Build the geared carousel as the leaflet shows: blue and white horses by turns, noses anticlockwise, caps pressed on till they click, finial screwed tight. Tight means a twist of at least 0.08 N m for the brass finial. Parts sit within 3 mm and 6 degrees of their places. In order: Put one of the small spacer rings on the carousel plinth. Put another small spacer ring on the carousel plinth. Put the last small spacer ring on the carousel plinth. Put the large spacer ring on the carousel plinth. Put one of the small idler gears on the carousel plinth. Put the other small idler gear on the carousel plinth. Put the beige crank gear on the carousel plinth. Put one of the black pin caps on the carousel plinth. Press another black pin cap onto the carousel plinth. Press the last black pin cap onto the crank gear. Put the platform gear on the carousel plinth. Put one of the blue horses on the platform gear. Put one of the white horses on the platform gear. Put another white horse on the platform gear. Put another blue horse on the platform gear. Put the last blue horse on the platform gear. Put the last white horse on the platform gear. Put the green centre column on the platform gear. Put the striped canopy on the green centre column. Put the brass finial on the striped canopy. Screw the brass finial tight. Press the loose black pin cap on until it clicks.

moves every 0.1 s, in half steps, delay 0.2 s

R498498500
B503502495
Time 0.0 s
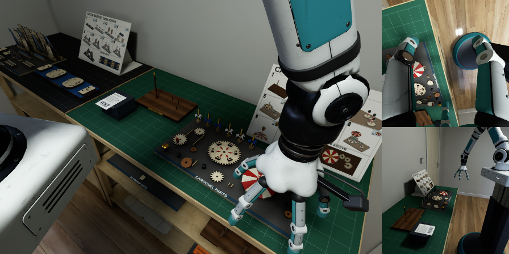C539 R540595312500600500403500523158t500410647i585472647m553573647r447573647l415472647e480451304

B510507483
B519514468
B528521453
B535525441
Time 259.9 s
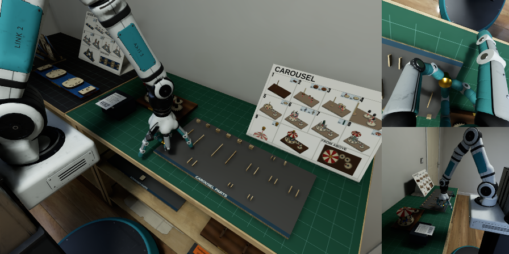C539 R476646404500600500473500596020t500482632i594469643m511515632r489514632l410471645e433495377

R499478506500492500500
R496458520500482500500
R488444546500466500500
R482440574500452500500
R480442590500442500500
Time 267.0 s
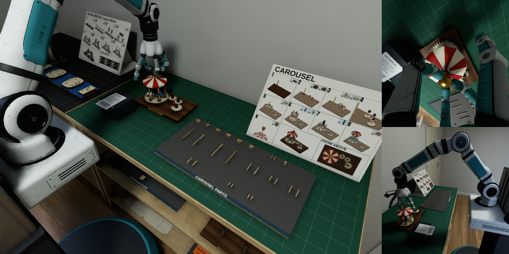C539 R458616491500600500580500439020t500482632i590471644m512514632r490515632l410471645e422506408

R500498498500598500500
R501498496500590500500
R501498496500566500500i499500501m494494495r504492494
R501498496500530500500
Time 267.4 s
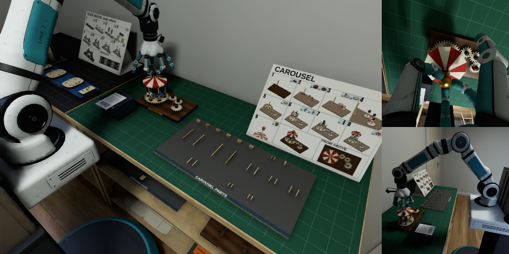C539 R458616491500600500516500401020t500482632i590471644m511514632r490515632l410471645e422506408

hold
hold
R500500498500500500500t500506496m497495497r504495496
Rt500502499m499498499r501498499
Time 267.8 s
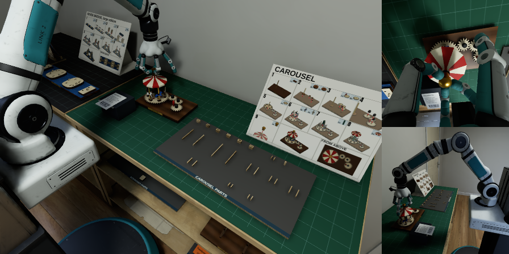C539 R458616491500600500486500401020t500482632i590471645m510515632r489514632l410471645e422506408

R501498496t500499500m501500500r500500501
Rm500501500r500501500
Rt500499500m501501500r500501500
R500500498r499501499
Rt500497499m502503499r498503499
R500498498500494500500t500496499r497503499
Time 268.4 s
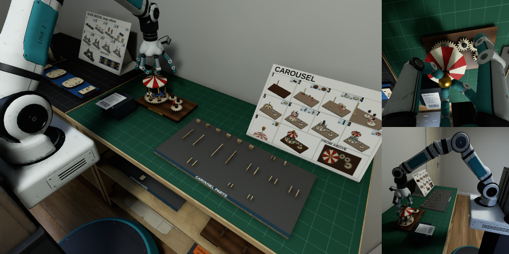C539 R459616491500600500486500401024t500480632i590471645m511516633r488516633l410471645e422506408

R501496496500468500500r498503500
R501496496500438500500t500499501i511497494m501502501l490497494
R500496498502416500500i516495490m501501501l487496492
R500498498502404500500i516495489l484495489
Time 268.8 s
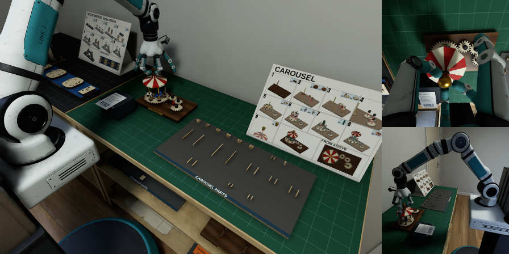C539 R459616491500600500510500400031t500476632i591470645m513519632r485519632l409470644e422506408

R501498496500398500500i512496491l487496491
R501498496500396500500i509497492l491497493
R500496498500398500500i507498495l494498495
R500496498500398500500l495498496
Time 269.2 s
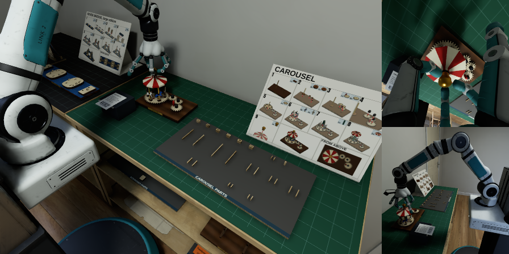C539 R459616491500600500568500427031t500476633i607465634m514519632r485519632l393465634e422506408

R500496498500396500500i502499498
R500498498500396500500
R500498498502398500500
R500498498500398500500
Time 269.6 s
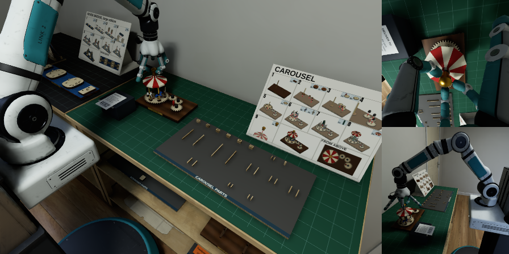C539 R459616491500600500600500495031t500476633i612464630m514519632r485519632l387463629e422506408

R501496496500398500500
R500498498500398500500i501500500
R500498498500398500500
R500498498500396500500
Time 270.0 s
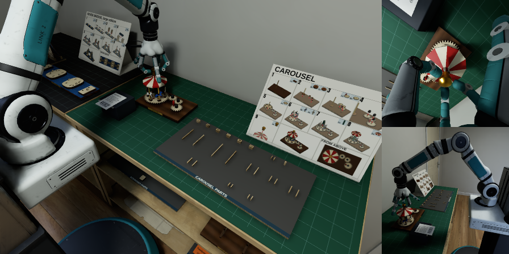C539 R459616491500600500575500566031t500476633i612463629m514519632r485519632l387463629e422506408

R499498496500396500500
R499498496500398500500
R500498498500398500500
R500498498500398500500
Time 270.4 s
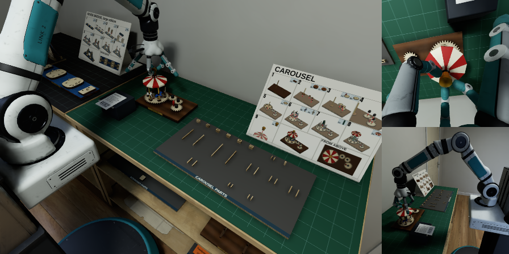C539 R459616491500600500508500600031t500476633i613463629m514519632r485519632l387463629e422506408

R501498496500398500500
R499496496500398500500
R499496496500398500500
R500498498500396500500
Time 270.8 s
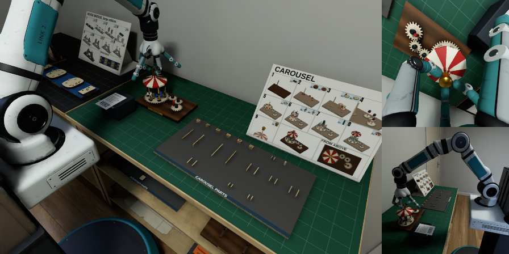C539 R459616491500600500437500577031t500476633i613463629m514519632r485519632l387463629e422506408

R500498498502398500500
R501498496502406500500
R501498496500418500500t500502500m499499500r501500500
R501498496500448498500t500505500m497496500r503497500
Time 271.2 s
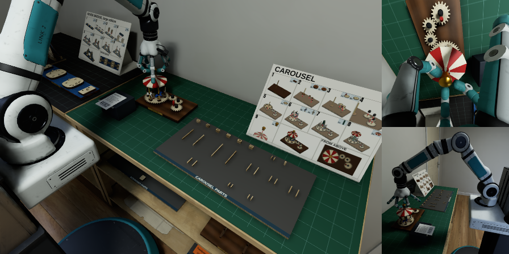C539 R458616491500600500401499512031t500476633i613463629m514519632r485519632l387463629e422506408

R498498498500480500500t500508500m495493500r505494500
Rt500510500m494492500r506491500
R500498498500502500500t500499499m497496500r503496500
Rt500502497m499498498r501499498
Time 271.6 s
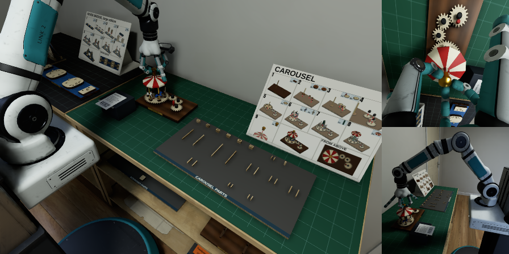C539 R458616491500600500402500480022t500481634i613463629m511515633r488516633l387463629e422506408

R501502496500504500500t500506494i497501502m497496495r503496495l503501502
R503500497500528500500t500511493i494502505m495494493r504494494l506502505
R500498498500560500500t500511493i494502505m495493494l506502505
R500498498500584500500i494502505l506502505
